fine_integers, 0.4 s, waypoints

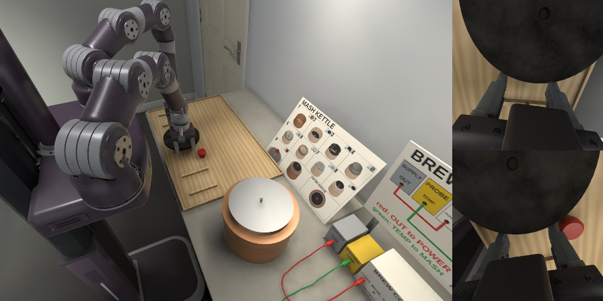R 303 207 63, 0 -1 -100, 100 -9 0, 60. L 321 390 67, 0 1 -100, -100 8 0, 60. Base. Camera 151 -585 819, 29 65 -70, 91 -40 0
30289,20705,6304,23089,21152,-92,6012,32057,39007,6665,-21186,23053,99,5968,0,0,0

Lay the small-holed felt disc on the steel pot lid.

32111,13260,11827,23087,21261,15,5992,33587,30933,11875,-21258,23144,40,5958,-2,7,2
